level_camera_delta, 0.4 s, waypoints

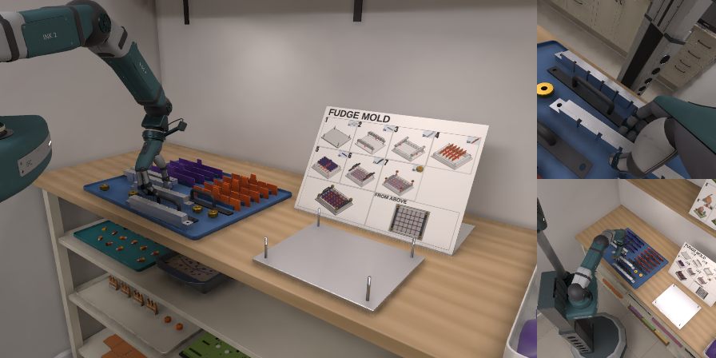R -312 422 1143, 30 95 6, -58 23 -78, 26, tips 15 26 124, 24 68 125, 6 68 125. Base. Camera 1309, 0 33 95, 100 0 0

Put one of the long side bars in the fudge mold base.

R500505500500500500493t499504500i500496500m500498500
